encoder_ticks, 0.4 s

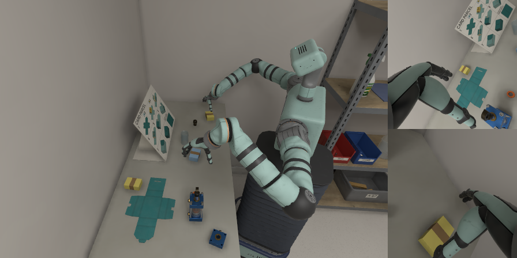R joints 85 54 -96 92 82 -88 142, 563 -246 97, 2 6 -100, 69 -73 -3, 81, tips 12 -31 89, 18 110 89, 3 111 91. L joints -38 87 68 120 122 -95 49, 328 456 349, 0 0 -100, -100 0 0, 81, tips 13 10 103, 18 -89 104, 3 -90 105. Torso joints 306. Base. Camera 102 1010 958, 32 -72 -62, -91 -42 3
3017,2657,954,3098,2975,1050,3661,81,12,-31,89,18,110,89,3,111,91,1621,3036,2826,3414,3441,969,2604,81,13,10,103,18,-89,104,3,-90,105,306,0,0,2048

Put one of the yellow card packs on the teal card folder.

3022,2648,923,3084,3040,963,3769,81,12,-32,89,18,110,89,3,111,90,1621,3036,2826,3414,3441,969,2604,81,13,10,103,18,-89,104,3,-90,105,306,0,0,2048
